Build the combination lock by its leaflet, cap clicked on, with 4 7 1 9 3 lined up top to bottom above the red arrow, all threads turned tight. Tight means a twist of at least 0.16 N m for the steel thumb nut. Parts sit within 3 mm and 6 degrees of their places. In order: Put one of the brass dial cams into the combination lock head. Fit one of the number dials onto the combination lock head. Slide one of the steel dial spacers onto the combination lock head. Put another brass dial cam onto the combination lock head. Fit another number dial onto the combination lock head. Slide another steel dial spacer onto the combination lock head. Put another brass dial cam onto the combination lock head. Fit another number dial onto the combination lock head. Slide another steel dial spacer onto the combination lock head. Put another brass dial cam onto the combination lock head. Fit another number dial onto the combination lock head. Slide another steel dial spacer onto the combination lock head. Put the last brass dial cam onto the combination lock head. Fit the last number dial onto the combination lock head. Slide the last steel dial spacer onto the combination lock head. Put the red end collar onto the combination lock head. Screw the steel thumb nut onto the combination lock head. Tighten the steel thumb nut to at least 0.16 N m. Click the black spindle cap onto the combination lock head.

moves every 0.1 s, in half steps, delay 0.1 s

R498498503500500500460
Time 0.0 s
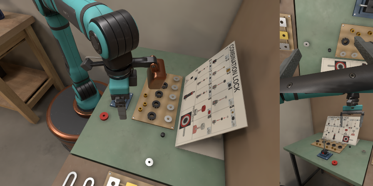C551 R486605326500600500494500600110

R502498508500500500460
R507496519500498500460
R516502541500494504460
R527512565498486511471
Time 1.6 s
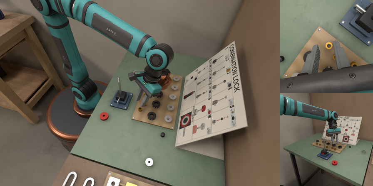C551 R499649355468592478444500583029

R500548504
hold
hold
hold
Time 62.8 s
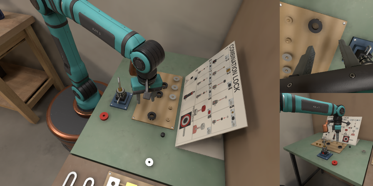C551 R507641351500600501402500479050

R535594475
R519574486
R508548495
hold
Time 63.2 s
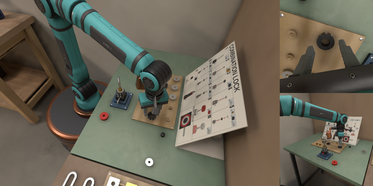C551 R513656346500600500403500477050

R499508502
hold
hold
hold
hold
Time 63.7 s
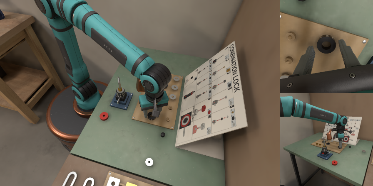C551 R513658346500600500403500477050

hold
hold
R498496503
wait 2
R499512502
R499524502
R499524502
R498514503
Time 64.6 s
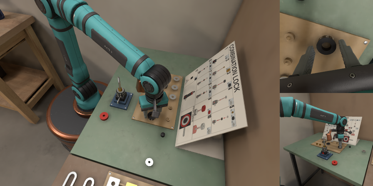C551 R513661346500600500403500477050

hold
hold
hold
R499498502500502500482
hold
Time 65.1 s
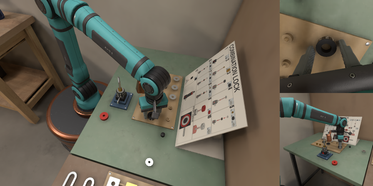C551 R513662347500600500403500477050

hold
hold
R497490501
R497478501500500500493
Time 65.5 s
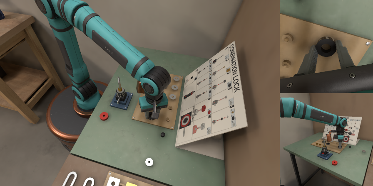C551 R513662347500600500403500478038

R496458502500504500500
R495434504500510500500
R491416506500522500500
R487408508500534500500
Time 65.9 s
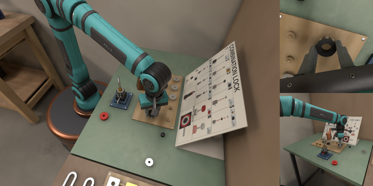C551 R513656347500600500402500480037

R482406512500542500500
R476410518500548500500
R469414523500550500500
R461418527500550500500
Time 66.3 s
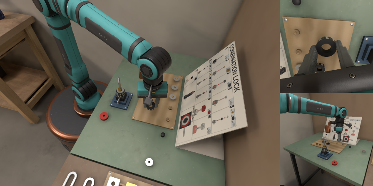C551 R510642349500600500400500503037

R456422531500550500500
R450426537500550500500
R446432539500550500500
R440438542500550500500
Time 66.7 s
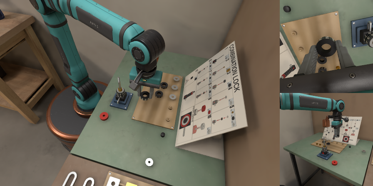C551 R504630353500600500405500530037

R436446544500550500500
R434454548500550500500
R430462550500550500500
R427470553500550500500
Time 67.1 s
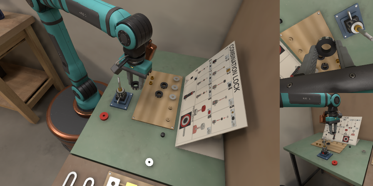C551 R494622360500600500416500554037

R425480554500548500500
R425490554500544500500
R431498548500536500500
R443504540500524500500
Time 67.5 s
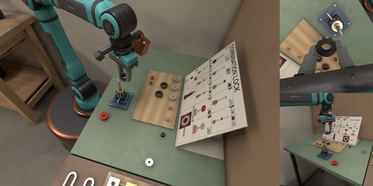C551 R483619368500600500433500574037

R461506527500514500500
hold
hold
hold
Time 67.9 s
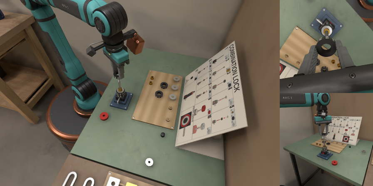C551 R477620372500600500439500579037

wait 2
R497498501
R497504501
R497514501
R497536501
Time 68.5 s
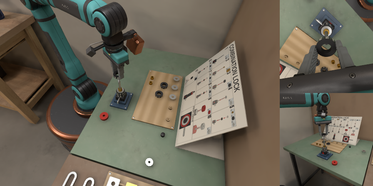C551 R477620372500600500439500579037

R499564502
R499586502
R499596502
R497586501
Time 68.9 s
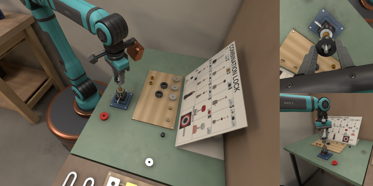C551 R477630372500600500439500579037

R497566501
R497542501
hold
hold
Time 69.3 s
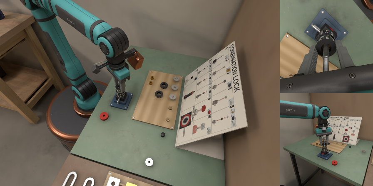C551 R477641372500600500439500579037

hold
hold
R498506499
R498512499
R497512501
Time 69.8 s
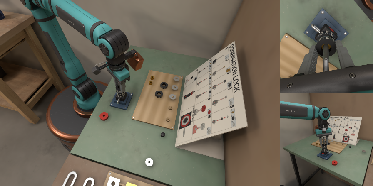C551 R477642372500600500439500579037

R499506502500500500513
hold
hold
hold
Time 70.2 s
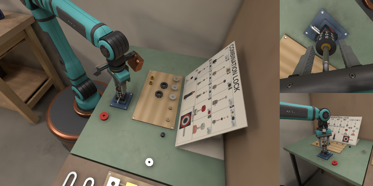C551 R477643372500600500439500579050

R497496501
R497486501
R497470501500500500494
R498438499500496500500
R498412499500492500500
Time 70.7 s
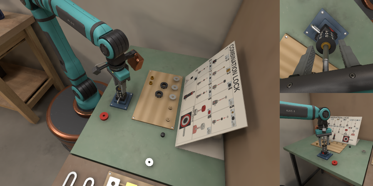C551 R477641372500600500439500579044

R500398500500484500500
R504402500500480500500
R525424502500476500500
R554450501500474500500
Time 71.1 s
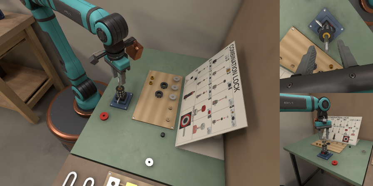C551 R477626372500600500433500574044

R589480503500468500500
R618504502500464500500
R634524503500460500500
R638536504500458500500
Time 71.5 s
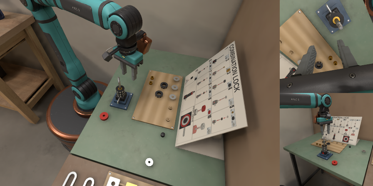C551 R491623372500600500421500562044

R638546504501458498500
R635554504501458498500
R633562505501458498500
R630570505501456498500
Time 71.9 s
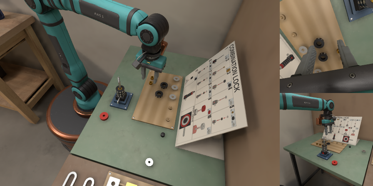C551 R513630373500600500410500543044

R624578504501456498500
R617588504501458498500
R598596504501462498500
R577598502501468498500
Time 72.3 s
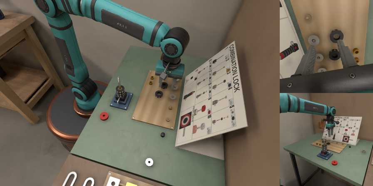C551 R532643373499600500402499520044

R548584503498478499500
R527562503
R509536504
R502516504501498498500
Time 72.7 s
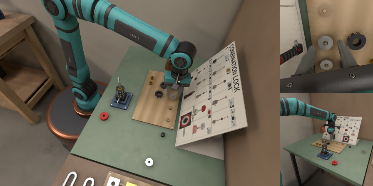C551 R541656373499600500400499509044

R499504502
hold
hold
hold
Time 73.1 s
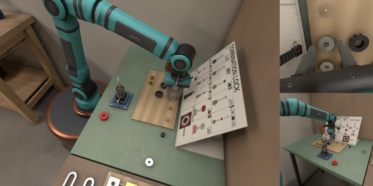C551 R541658374500600501400500508044

R499512502
R499522502
R498524503
hold
hold
